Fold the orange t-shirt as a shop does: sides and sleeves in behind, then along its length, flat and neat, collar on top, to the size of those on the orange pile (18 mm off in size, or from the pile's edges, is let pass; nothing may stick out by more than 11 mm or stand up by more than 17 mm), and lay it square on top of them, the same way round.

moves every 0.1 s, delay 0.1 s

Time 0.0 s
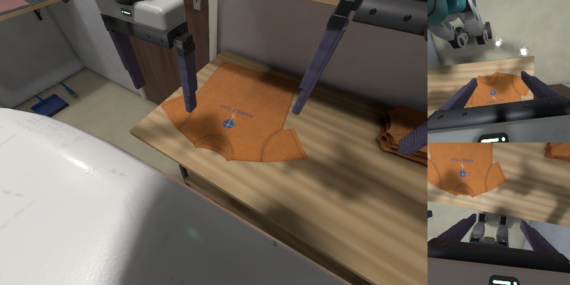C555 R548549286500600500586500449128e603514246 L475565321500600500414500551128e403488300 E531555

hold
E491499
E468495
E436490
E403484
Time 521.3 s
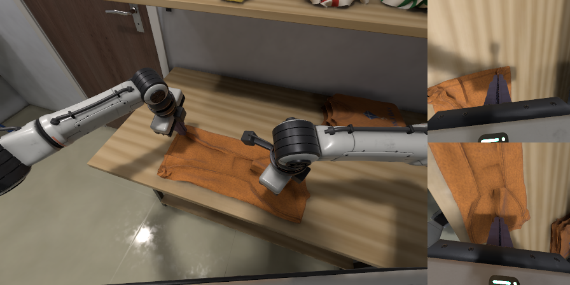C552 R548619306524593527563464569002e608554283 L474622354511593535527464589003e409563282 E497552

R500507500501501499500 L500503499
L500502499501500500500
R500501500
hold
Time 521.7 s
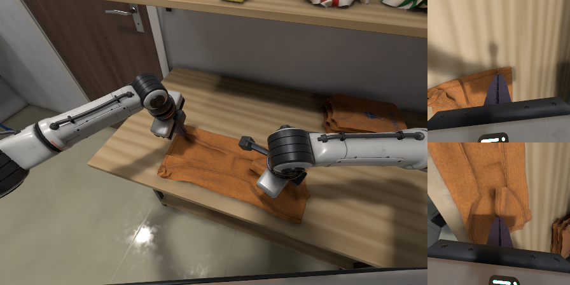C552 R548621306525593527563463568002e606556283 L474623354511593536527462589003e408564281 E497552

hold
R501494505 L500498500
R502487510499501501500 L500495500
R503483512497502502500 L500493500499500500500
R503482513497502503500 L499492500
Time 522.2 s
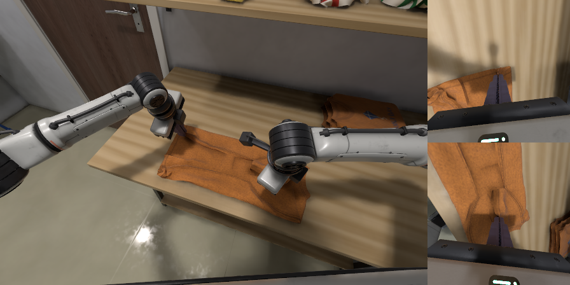C552 R549618308525593527564464568002e607555284 L474622353511593536527462589003e408564281 E497552

R502482512498502503500 L500492499499500500500
R500483511498502503500 L500493498499500500500
R499486510497502503500 L500494499499500500500
R498489508497503503500 L499495499499500500500
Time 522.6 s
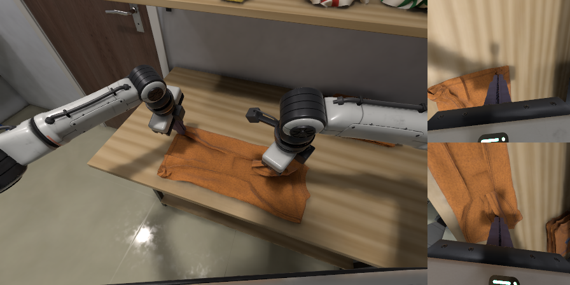C552 R549611313521595522567470567002e609550283 L473619353511593534527464589003e408562282 E497552

R497494504498503502500e496492504 L499497498
R495499500499503500500e495491506 L499498497
R491503497501504499500e490492509 L498500495501500500500
R488506494502505498500e487499510 L498500494
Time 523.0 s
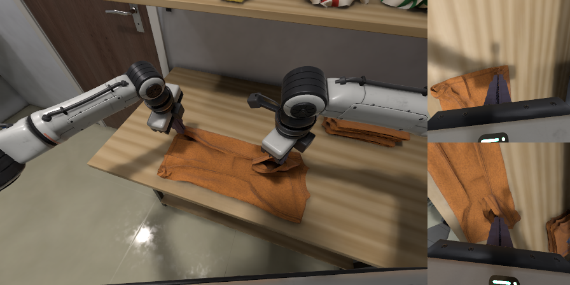C552 R548608315519596518571474565002e608547285 L473617352511594533527465590003e408562282 E497552

R488507492502504498500e485499510 L498500493502500500500
R490509491502504498500e485494510 L498500493
R492510492502504498500e486494509 L498502494501500499500
R494511493501503498500e488498507 L499504495501500499500
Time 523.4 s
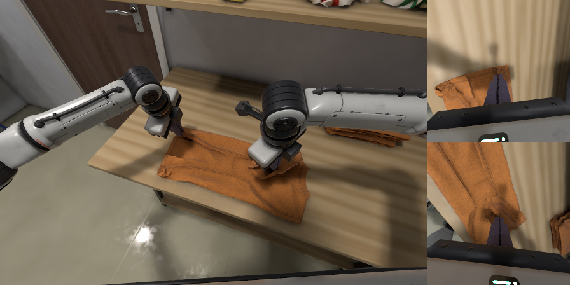C552 R543611312524595519574469559002e602545289 L472617349511593536527463589003e405562280 E497552

R496511495501502498500e491500505 L499505496502500499500
R497511496502502498500e490500505 L499507497
R497512496502502498500 L499508498501500500500
R497512497501501498500 L500508497501500500500
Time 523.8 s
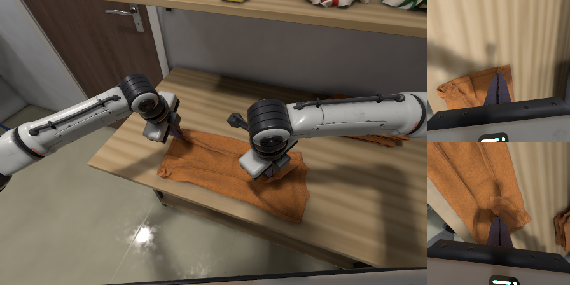C552 R541616310528594521575465556002e597545292 L472619348512592537527461588003e403564278 E497552

R499511497501501499500 L500507498
R500509498501501499500 L499507499501500500500
R500505499
hold
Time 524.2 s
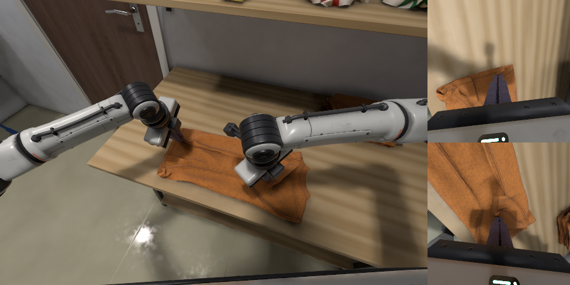C552 R540620308530593522576463554002e594547293 L471623347512592539527460588003e402565277 E497552

hold
R501501498501500499500 L500501499501500499500
R501502497502499498518 L500501499502500499517
R501502497502498497500e495497503 L500501499503500500500
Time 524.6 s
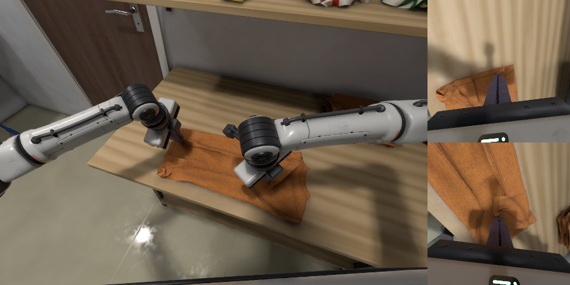C552 R540621308531592522575462554002e594548293 L471623346512591539526459587003e402566277 E497552

R502502497502498497500 L500501500503500500500
hold
Re498497501 L500500499
R498500498499500500500 L500500497
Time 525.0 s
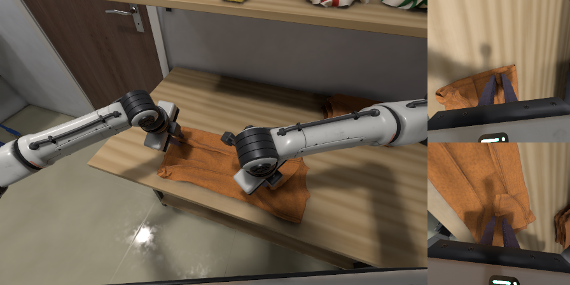C552 R541622307534591526573458554020e592547294 L471624346513590542526456586020e401567275 E497552

R495500496499500501500e496494503 L499500496499500500500
R493500495499500502500e495494503 L498501495498500500500
R493500495498500502500e499499501 L498500495
R493500495498500502500e499503500 L499500495499500501500
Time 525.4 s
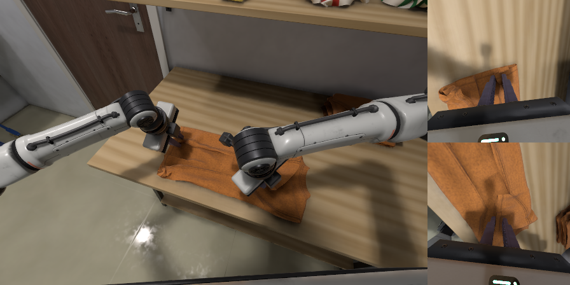C552 R539622305532591525573459555020e591545295 L471624345513590541526457586020e400566275 E497552

R494501495498500502500e500502500 L499500494498500501500
R494501494498500502500 L498500494
R495500494498500503500 L498500495498500500500
R495498493498501504500 L498500494
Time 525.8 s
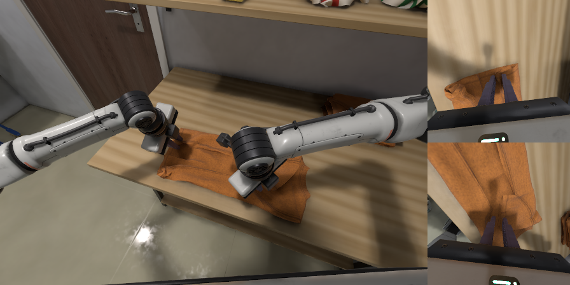C552 R536622303530593522574463556020e590546295 L470624342512591539527459587020e399566275 E497552

R496496493497503505500 L499500495498500501500
R495492492496505506500 L498500494497500501500
R496487492495507507500 L498499494496500501500
R498487494496508506500 L497497494494500502500
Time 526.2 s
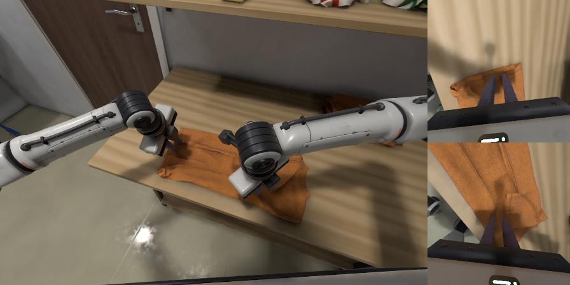C552 R534620300523596516579472554020e593546294 L470624340511593536527462589020e399566275 E497552

R499489496497508506514 L498496495493500502514
R502491497497509505500 L497494495493500502500
R506492498498510504500 L496493494493500503500
R509493498499511503500 L496492494493500502500
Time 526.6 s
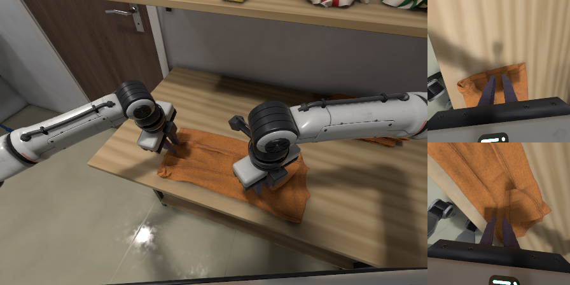C552 R534615298516598509588482545020e598544291 L468622337509596527528472592020e400564277 E497552

R512494498499511503500 L496492493494500502500
R515494498499510504500 L494492493495500502500
R518494498499510504500 L494493492496500501500
R521495498499510503500 L493493492496500501500
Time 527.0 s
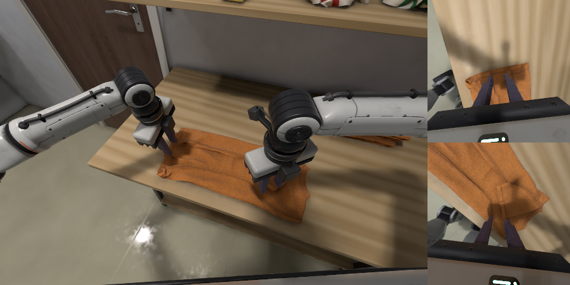C552 R539612297512599505594487530034e606543287 L466618334506598518529481594034e402561279 E497552

R522495498499509503500 L492493492496500501500
R524496498499509503500 L491493492497500501500
R526496499499509503500 L491493491497500501500
R527497500499509503500 L491493492497500501500
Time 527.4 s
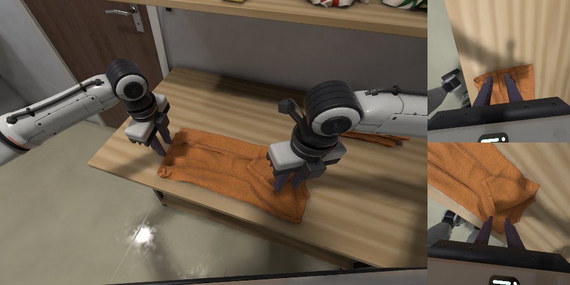C552 R549610296507600502598493516034e617542277 L463616331504599513529486595034e400560278 E497552

R528498500499508502500e521492473 L491494492497500501500
R528498501500508502500 L491494491497500501500
R527498501500507502500 L490494491497500501500
R527499501499507502500 L490494492497500501500
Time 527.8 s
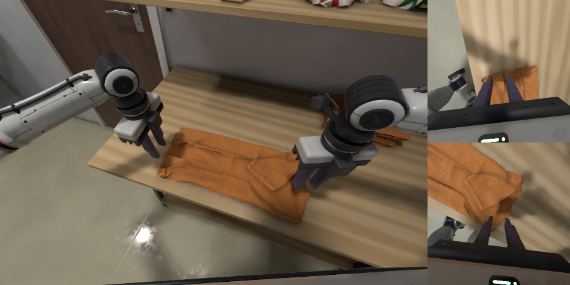C552 R561609296503600501600497503034e628539264 L459613327503600509529491595034e397558277 E497552

R525500502499506502500 L492495493497500501500
R516500502500504501500 L495497495
hold
hold
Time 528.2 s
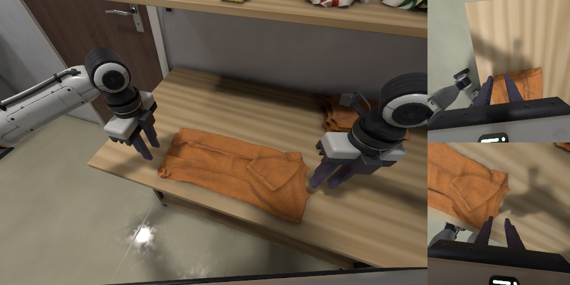C552 R571609297500600500600500495034e633538254 L455610324502600505529494595034e395557276 E497552

hold
B500500499
B500500490
B500500474
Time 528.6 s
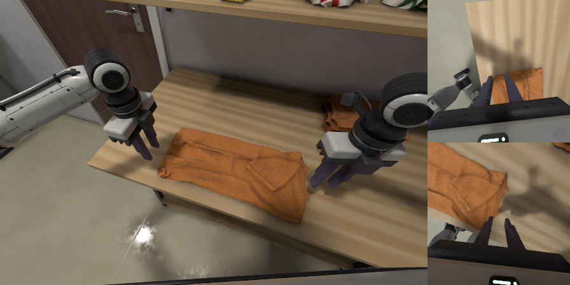C552 R571609297500600500600500495034e633538254 L455611324502600505529495596034e395557276 E497552

R501500499 L501500501 B500500456
B500500444
R501500499 B500500439
L501500500 B500500442
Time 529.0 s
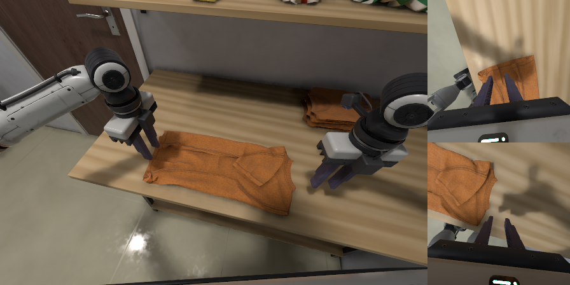C552 R571608296500600500600500495034e633538254 L455611324502600505529495596034e395557276 E497552

R500500500 B500500450
B500500464
L499500500 B500500482
R499500501 L498500500
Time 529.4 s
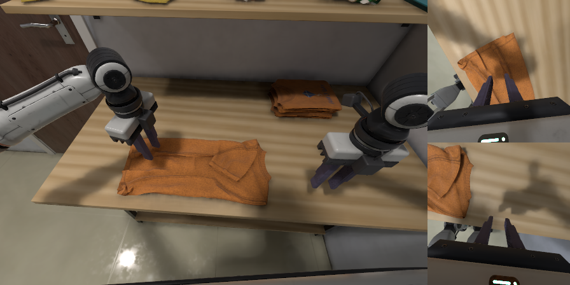C552 R571609296500600500600500495034e633538254 L456611324501600505529495596034e395557276 E497552

hold
hold
hold
R490500503500499500503 L496500495500497500503
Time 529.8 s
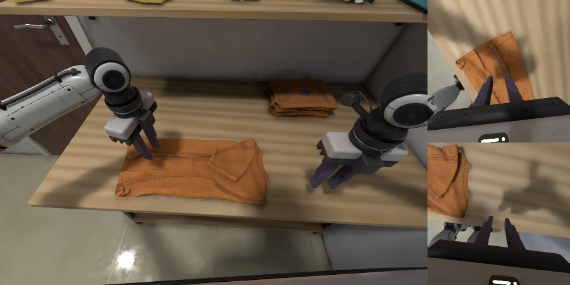C552 R571609297500600500600500495034e633538254 L455611324502600505529495596034e395557276 E497552

R479500507500497499500 L492500490500494500500
R473500509500496498500 L489500487500491500500
R471501510500496499500 L488501485500490500495
R469501511500495499503 L488501484501489500500
